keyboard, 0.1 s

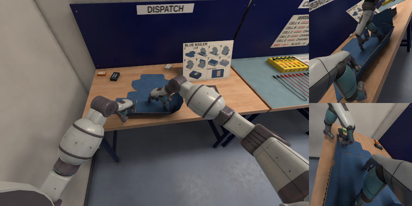R 17 674 572, 0 100 0, -87 0 50, 73, tips 21 -6 153, 21 120 155, 9 54 92. L -166 664 469, 1 100 3, -42 3 -91, 21, tips 24 -29 133, 25 -87 135, 9 -54 92. Base. Camera 695, 0 76 65, 100 0 0

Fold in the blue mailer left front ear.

R> x15 middle 0 0 -1 L> w1
